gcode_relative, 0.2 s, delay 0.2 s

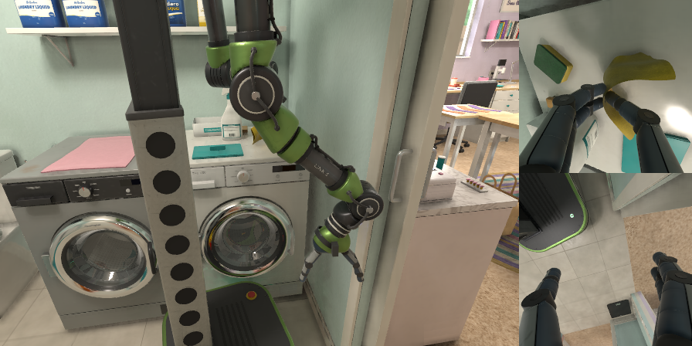R 254 -287 731, 7 -3 -100, 94 -34 8, 126, tips 0 -75 146, 12 74 147, -12 74 147. L 370 494 958, 10 31 -95, -29 -90 -33, 0, tips 0 7 146, 12 -7 147, -12 -7 147. Base. Camera -101 -761 1282, 29 87 -41, 95 -33 -2

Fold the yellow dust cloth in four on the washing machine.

T2 G91 G1 X2.5 Y-5.6 Z5.5 A0.0 B0.2 C5.1 S0.0
